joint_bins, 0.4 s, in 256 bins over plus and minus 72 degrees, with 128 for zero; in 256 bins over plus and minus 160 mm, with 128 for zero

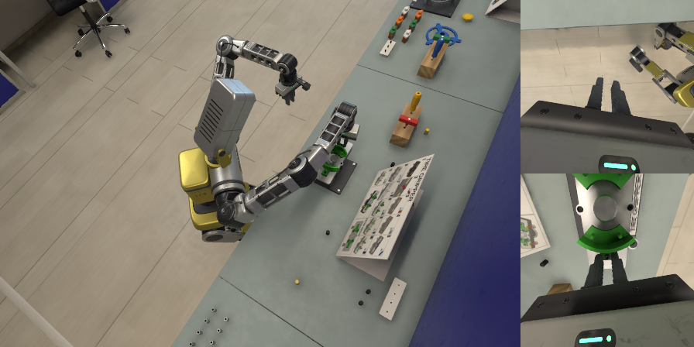R joints 115 -5 -116 46 -53 89 168, 537 11 131, 0 -1 -100, -84 54 -1, 16. L joints -34 129 58 107 -55 94 -12, 376 241 197, -1 0 -100, -86 -51 0, 16. Torso joints 302. Base. Camera 210 -689 1316, -2 48 -88, 97 -19 -13

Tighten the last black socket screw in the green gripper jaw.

128 128 135 124 123 134 75 36 128 128 128 128 128 128 128 37 128 128 128 128
